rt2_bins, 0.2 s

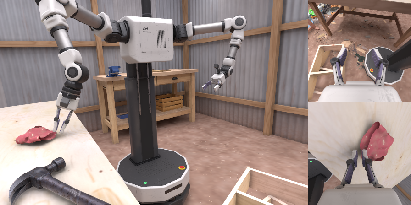R 391 -596 811, -8 -41 -91, -19 -89 42, 12. L 340 253 852, 15 -89 -43, -99 -17 0, 70. Camera 1146 -615 1035, -84 49 -22, 51 86 -6

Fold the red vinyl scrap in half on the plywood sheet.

0 129 132 138 128 128 128 213 128 128 128 128 128 128 69
